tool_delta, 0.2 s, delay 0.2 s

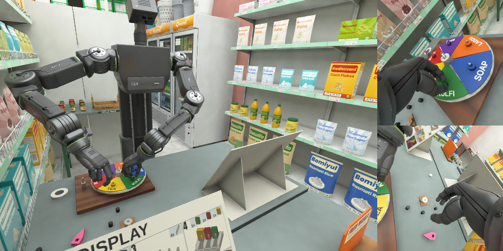R -272 376 531, -1 100 0, 95 1 -30, 31, tips 12 17 105, 20 61 106, 5 61 106, -8 34 56, -18 33 50. L -222 470 709, -3 100 5, 100 2 8, 13, tips 13 -25 105, 20 -48 105, 5 -54 105, -9 -36 48, -18 -35 44. Base. Camera 540, 1 32 95, 100 -3 0

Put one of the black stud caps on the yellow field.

R537511581499500545501t500500500i500500500m500500500r500499500l501500500 L528578474501499479518t500508500i500488500m500492500r501503504l500501503 B500500500
